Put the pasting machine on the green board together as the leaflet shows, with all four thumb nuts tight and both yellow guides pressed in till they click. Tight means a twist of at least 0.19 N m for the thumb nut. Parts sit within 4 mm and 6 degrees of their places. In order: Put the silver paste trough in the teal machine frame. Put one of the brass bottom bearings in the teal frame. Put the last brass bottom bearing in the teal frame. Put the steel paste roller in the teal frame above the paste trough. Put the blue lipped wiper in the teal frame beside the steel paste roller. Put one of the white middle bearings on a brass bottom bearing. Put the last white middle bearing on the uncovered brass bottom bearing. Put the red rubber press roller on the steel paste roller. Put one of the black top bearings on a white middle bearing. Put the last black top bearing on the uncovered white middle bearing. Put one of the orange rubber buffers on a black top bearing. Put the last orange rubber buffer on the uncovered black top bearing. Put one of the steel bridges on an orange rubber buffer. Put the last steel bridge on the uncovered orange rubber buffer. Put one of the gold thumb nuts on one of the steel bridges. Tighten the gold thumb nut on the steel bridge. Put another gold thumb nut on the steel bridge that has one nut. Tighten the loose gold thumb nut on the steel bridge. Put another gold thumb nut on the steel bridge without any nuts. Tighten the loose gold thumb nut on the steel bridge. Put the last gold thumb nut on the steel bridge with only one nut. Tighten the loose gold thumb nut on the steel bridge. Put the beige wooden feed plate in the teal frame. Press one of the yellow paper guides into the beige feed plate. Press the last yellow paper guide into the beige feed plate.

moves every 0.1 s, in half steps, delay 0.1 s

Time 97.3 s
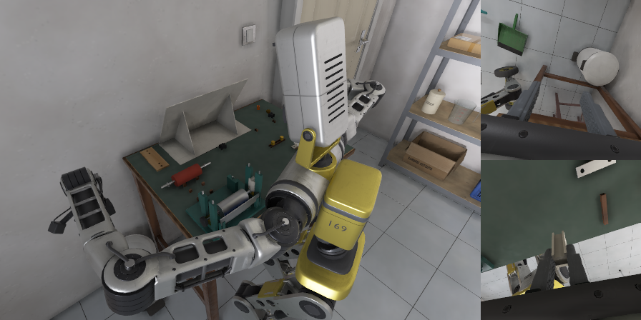C540 R561662482516597480582499557018e626619496 L411668365500600500432500573061e458615310

R403466428498496500500e333554583
R403466424e319536560
R406466422498496502500e328504532
R410466420e346468510 Le500504500
R414464417500498500500e356450491
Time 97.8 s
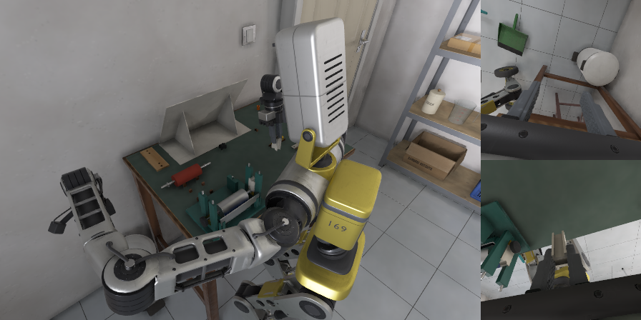C540 R536653462516597480579499561018e582630515 L411668365500600500432500573061e458616310

R416466415500496500500e368442476 Le502494498
R417466413498496502500e377444461
R417466411498498502500e384454452
R419466409498498502500e390462440
R421468407498496502500e397464429
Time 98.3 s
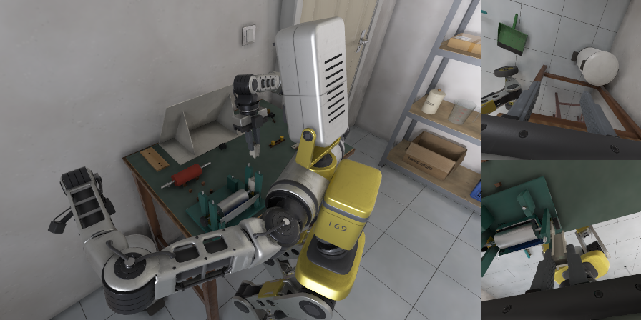C540 R514644439518597481578498563018e546616507 L411668365500600500432499573061e458615310

R421470407
R421474405498498502500
R421478405498496502500
R421488405
R421502405500496502500
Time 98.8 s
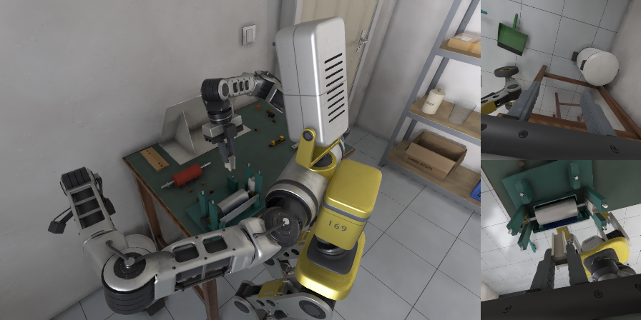C540 R493637413518596481575499566018e521607484 L411668365500600500432500573061e458615310

R428530414
R441556432498498502500
R462562462
R483554488
R494534499
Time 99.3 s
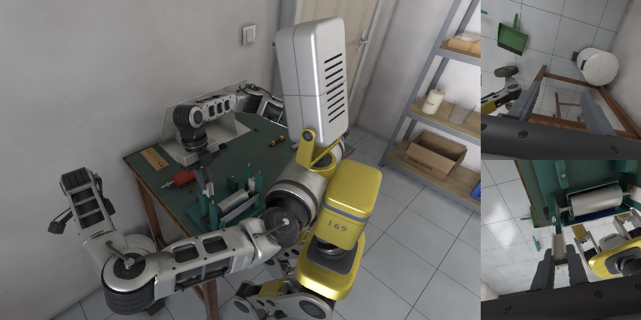C540 R480647395519596481574499567018e509610464 L411668365500600500432500573061e458615310

hold
hold
hold
R498506502500498502500
R498512502e502496502
R498512502e502498502
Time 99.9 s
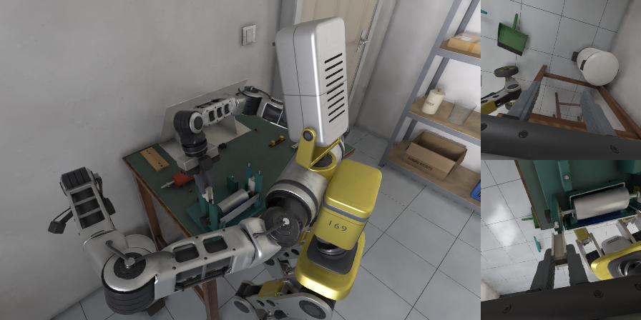C540 R479650395518596481574500568018e509612464 L411668365500600500432500573061e458615310

R498508500
R500508500
R500510500
hold
hold
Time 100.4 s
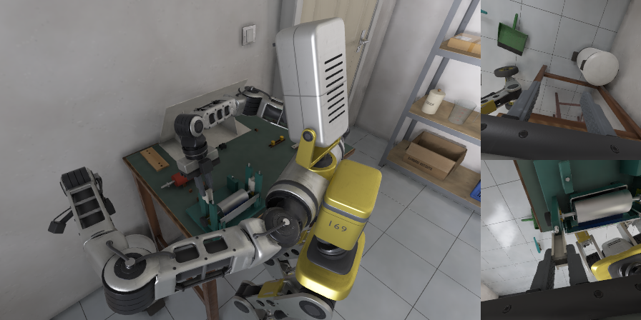C540 R479653396518597481573500568018e509613465 L411668365500600500432500573061e458615310

hold
R498518498
R498538498
R498554498
R498560500
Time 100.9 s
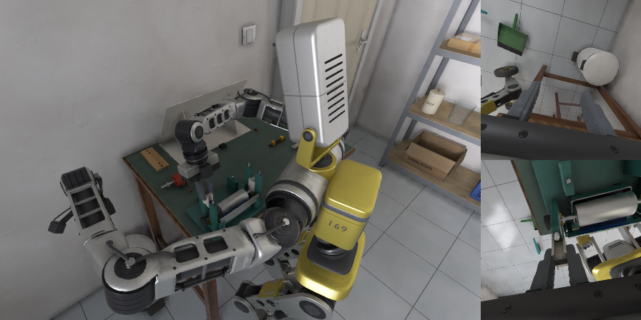C540 R479659396518597481573500568018e509615465 L411668365500600500432500573061e458615310

R498564498
R498560498
R498546498
R498532498
R498522498
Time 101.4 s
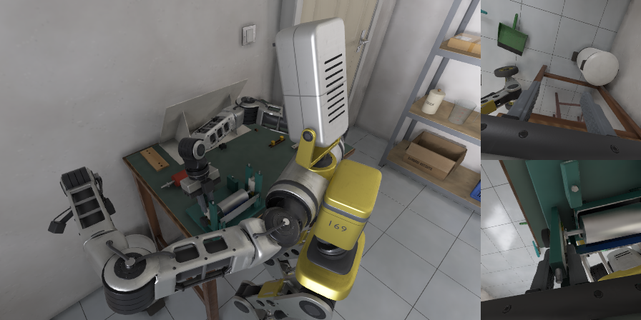C540 R479673396518597481573500568018e508623467 L411668365500600500432500573061e458615310

R498514498
R498508500
hold
hold
hold
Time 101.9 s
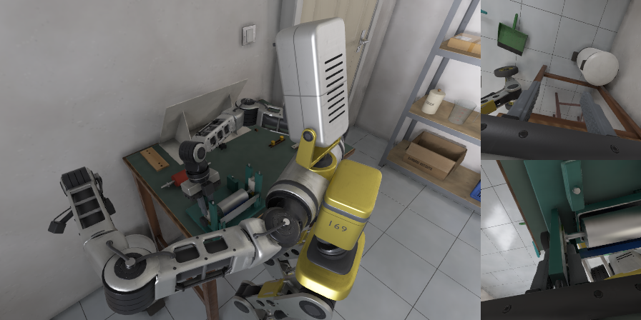C540 R479675396518597481573500568018e508625467 L411668365500600500432499573061e458615310

R498504500500498500514
R498504500500498500509
hold
R500500498
hold
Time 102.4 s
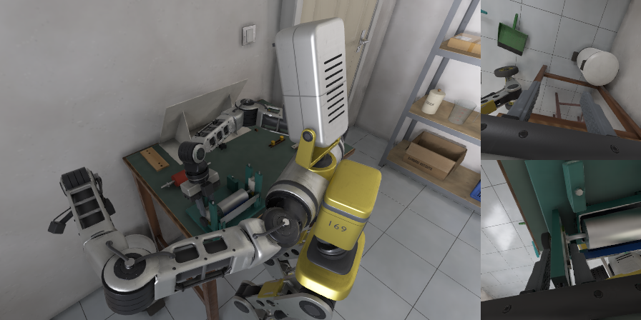C540 R479676396518596481573500569027e508625467 L411668365500600500432500573061e458615310

hold
hold
R500474500
R500444500
R500414500e503448494
R500394502500500500537
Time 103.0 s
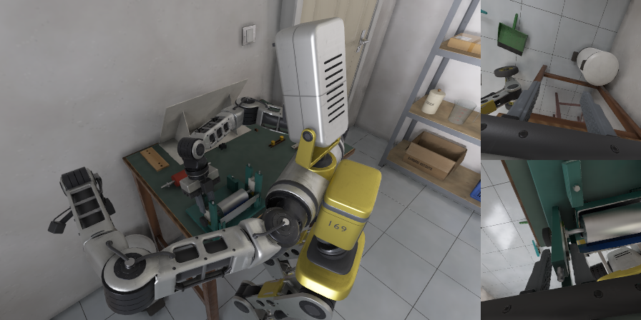C540 R479670396518597481573500569027e508622466 L411668365500600500432500573061e458615310

R495386512502492502500
R489402527504480502500
R474458558506458505500
R461520588505438509500e506498519
R453554602505428511500e511506531
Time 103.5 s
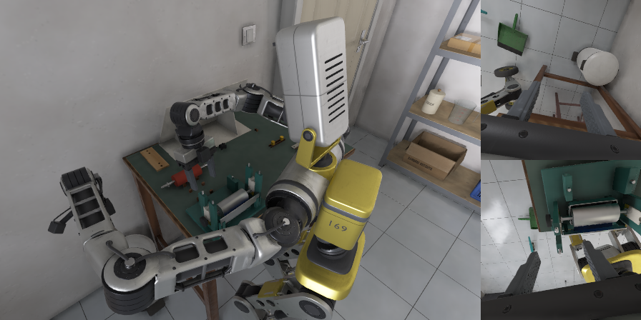C540 R476646402518597486560500580064e510610465 L411668365500600500432499573061e458615310

R453562602505426511500e511518533
R454562598505428513500e508530535
R452562598503428512500e510530535
R452562598501428512500
R452562596499428514500
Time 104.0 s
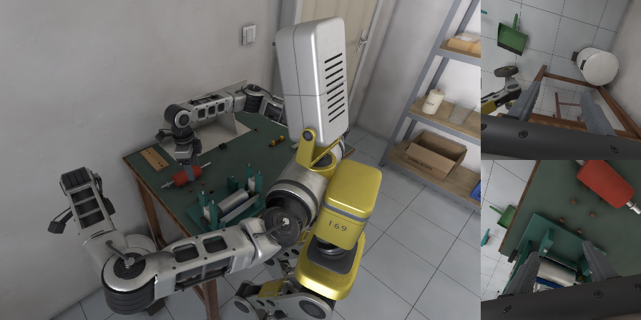C540 R463662429512599500498500600064e512615474 L411668365500600500432499573061e458615310

R452562592497428514500
R457558588495432512500
R467546569495446508500
R475530546497462506500
R488514523500480504500
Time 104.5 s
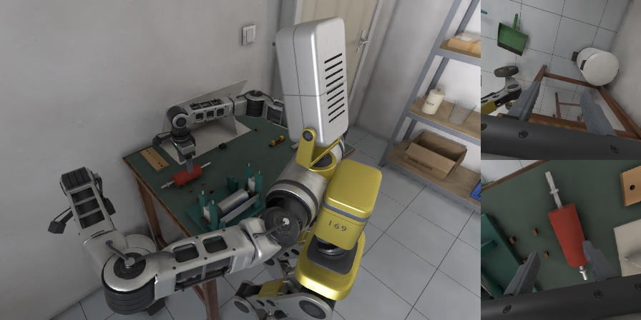C540 R451677452501600500441501581064e516625482 L411668365500600500432500573061e458615310

hold
R500500500
hold
hold
hold
R502518500500498500500
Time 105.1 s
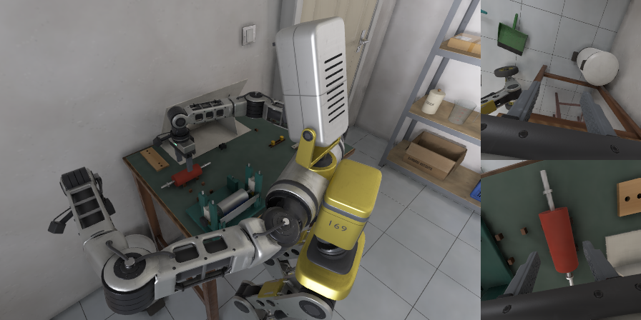C540 R450679455500600500434500575064e517626483 L411668365500600500432500573061e458615310

R504540500
R504552500e500518502
R502552500
R500544500
R500538500
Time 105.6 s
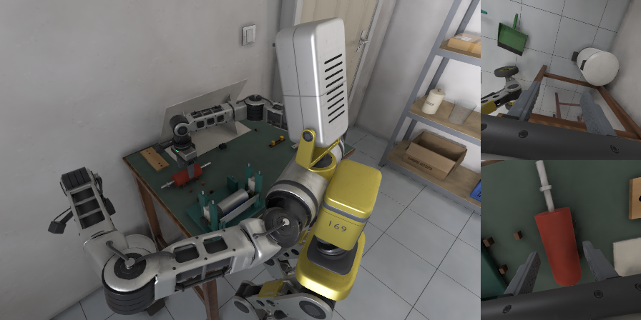C540 R450689455500600500433500574064e517630483 L411668365500600500432500573061e458615310

R500524500
hold
hold
hold
R500500500500500500460
R500500500500500500460
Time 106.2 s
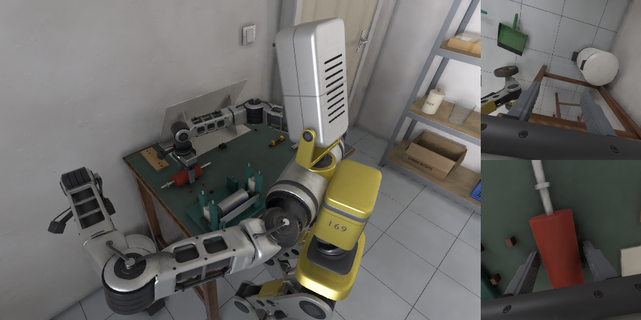C540 R450694455500600500433500574064e517633483 L411668365500600500432500573061e458615310

R500500500500500500460
R500500500500500500490
R500500500500500500490
R500500500500500500490
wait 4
R502474498
R507448495
R520432480
